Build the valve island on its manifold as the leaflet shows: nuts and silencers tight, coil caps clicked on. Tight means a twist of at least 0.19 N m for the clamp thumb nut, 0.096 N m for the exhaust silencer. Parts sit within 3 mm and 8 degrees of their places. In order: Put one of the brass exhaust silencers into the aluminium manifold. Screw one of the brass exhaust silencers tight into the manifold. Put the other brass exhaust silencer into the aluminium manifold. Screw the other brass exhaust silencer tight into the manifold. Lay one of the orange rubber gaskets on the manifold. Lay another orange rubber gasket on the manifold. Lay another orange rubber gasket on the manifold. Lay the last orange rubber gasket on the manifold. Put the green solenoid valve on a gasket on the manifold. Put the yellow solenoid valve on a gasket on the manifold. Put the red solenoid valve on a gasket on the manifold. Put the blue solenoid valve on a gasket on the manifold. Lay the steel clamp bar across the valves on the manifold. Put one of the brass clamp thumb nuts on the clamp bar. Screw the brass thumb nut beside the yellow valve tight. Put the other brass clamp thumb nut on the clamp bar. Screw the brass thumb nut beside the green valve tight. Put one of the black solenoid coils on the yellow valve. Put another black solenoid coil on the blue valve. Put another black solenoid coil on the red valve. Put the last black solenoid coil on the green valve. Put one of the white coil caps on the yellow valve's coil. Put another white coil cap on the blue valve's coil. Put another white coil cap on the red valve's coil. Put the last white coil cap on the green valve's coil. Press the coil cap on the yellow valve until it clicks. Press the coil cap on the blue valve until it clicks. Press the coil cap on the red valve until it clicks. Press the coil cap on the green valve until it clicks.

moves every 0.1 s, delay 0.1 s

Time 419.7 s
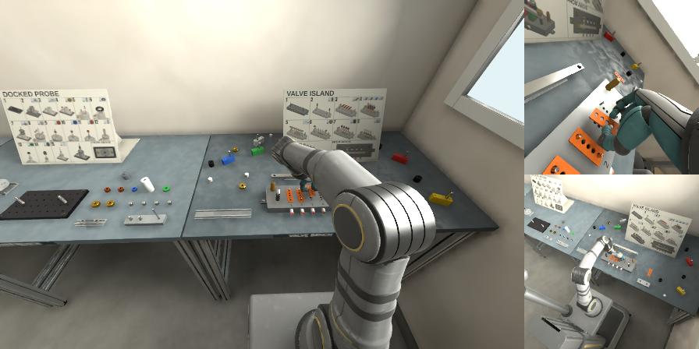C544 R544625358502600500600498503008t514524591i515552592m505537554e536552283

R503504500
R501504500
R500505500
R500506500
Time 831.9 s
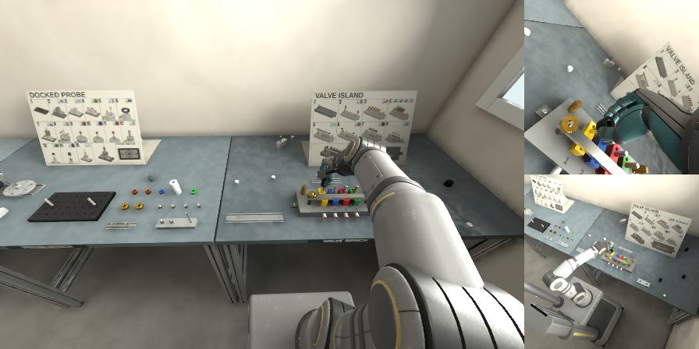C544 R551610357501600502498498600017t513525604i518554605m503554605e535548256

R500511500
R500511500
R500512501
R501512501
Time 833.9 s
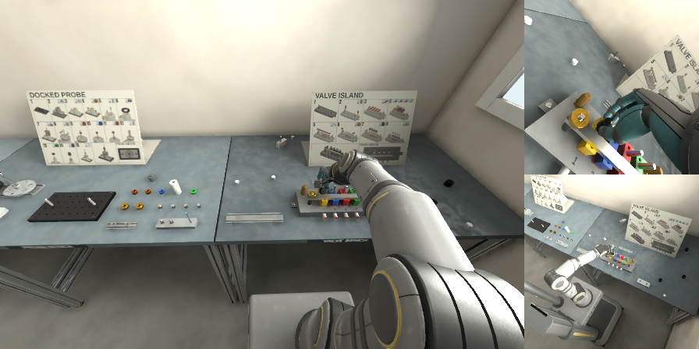C544 R551618357501600502498498600015t513526604i518552605m503555605e536548258

Rt500497500i500503500m500502500
Rt500497500i500504500m500503500
Rt500495500i500506500m500505500
Rt500492500i500508500m500507500
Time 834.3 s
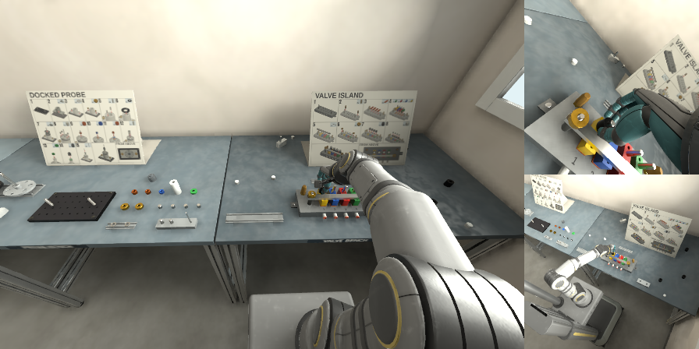C544 R551618357501600502498498600020t513524604i518555605m503557605e536548258

Rm500505500
hold
Rm501501500
hold
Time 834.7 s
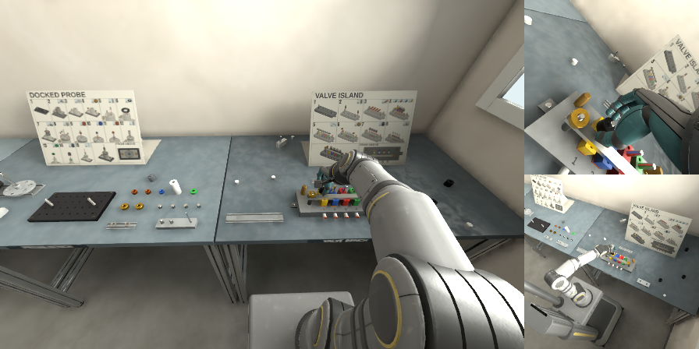C544 R551618357501600502498498600033t513517604i518562605m503563605e536548258

hold
R508487503500503501500t500497500i499503500m500503500
R517475506500505501500i499504500
R535471510500510500500
R550476514500514500500
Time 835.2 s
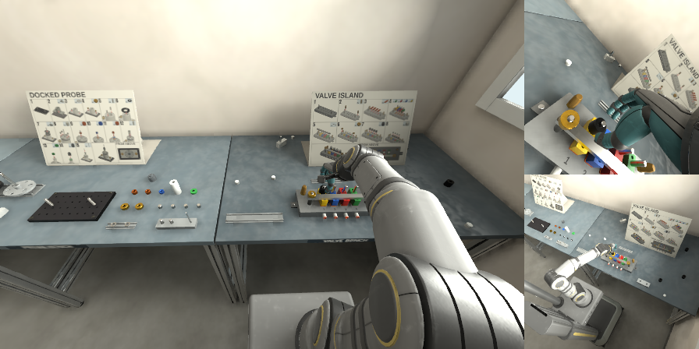C544 R554613358500600502502498600038t513514604i518564605m504565605e536548258

R562485515500516500500
R567493515500517500500
R569499513500517500500
R570503512500516499500
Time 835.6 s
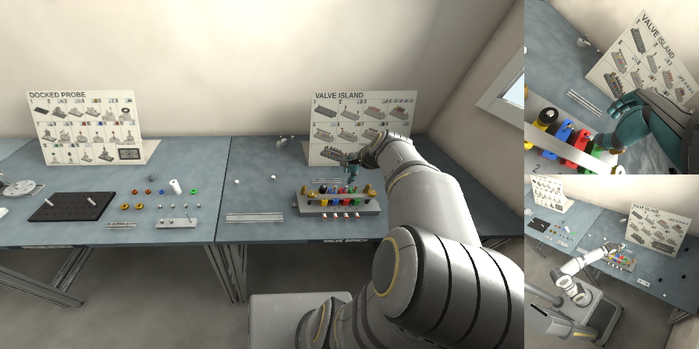C544 R574608363500600501520498598039t513514604i517565605m504566605e539548264

R570507509500514499500
R570510507501513499500
R571511503501512499500
R572511499501511499500e530512523
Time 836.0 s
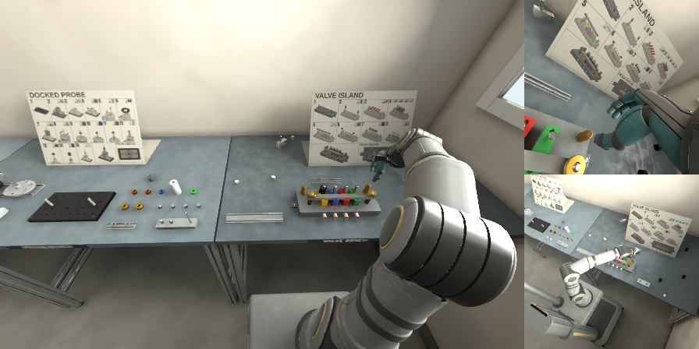C544 R597611365501600501536498593039t513514604i517565605m504566605e546550274

R572511495500509499500e533514520
R571510493500507500500
R570511490500506500500
R570512487
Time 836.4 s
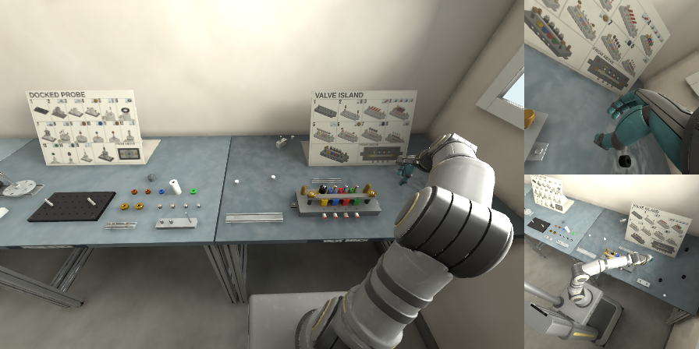C544 R621614364501600501545499589039t513514604i517565605m504566605e557554281

R567514482501503499500
R562515479501502499500
R550514480
R537511484
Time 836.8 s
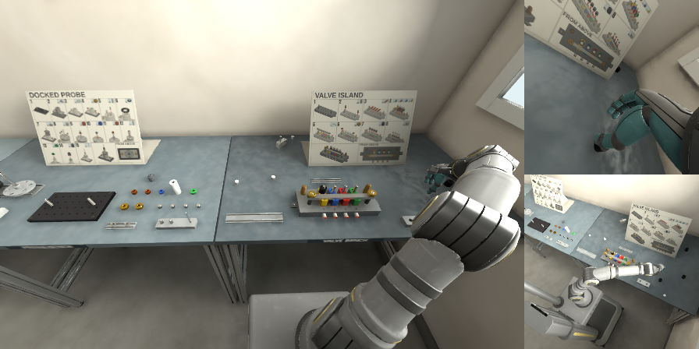C544 R643619357501600501548498588039t513514604i517565605m504566605e569561285

R521506491
hold
hold
R500500500
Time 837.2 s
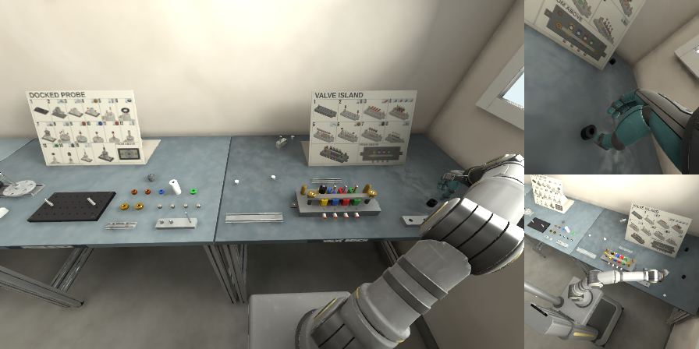C544 R651621354502600502548498588039t513514604i517565605m504566605e575565285

hold
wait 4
R499509499
R498518498
R497523498
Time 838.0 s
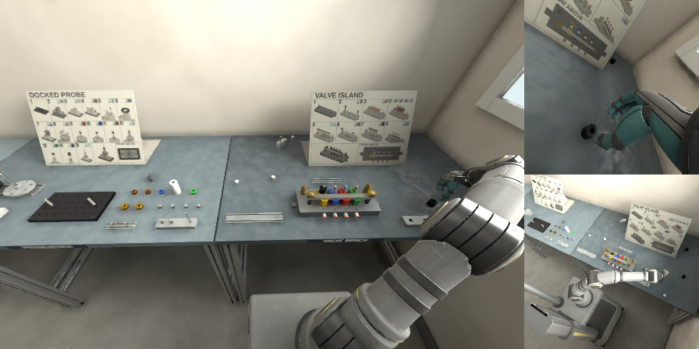C544 R651622354502600502548498587039t513514604i517565605m504566605e575565285

R498521499
R498518500
R499516500
R499513500
